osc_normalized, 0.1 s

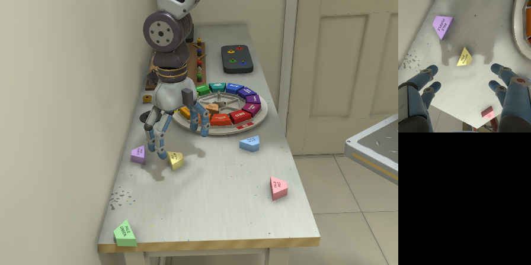R 640 341 84, 0 -1 -100, 13 -99 1, 99, tips 19 -58 146, 18 58 147, -18 58 147, -18 -58 147. Base. Camera 14 685 550, 71 -45 -54, -56 -83 -5

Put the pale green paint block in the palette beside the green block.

[-0.083, 0.108, 0.004, 0.003, 0.004, -0.050, -0.57, 0.000, 0.000, 0.000, 0.000, 0.000, 0.000, 0.000, 0.000, 0.000, 0.000, 0.000, 0.000, 0.000, 0.000, 0.000]
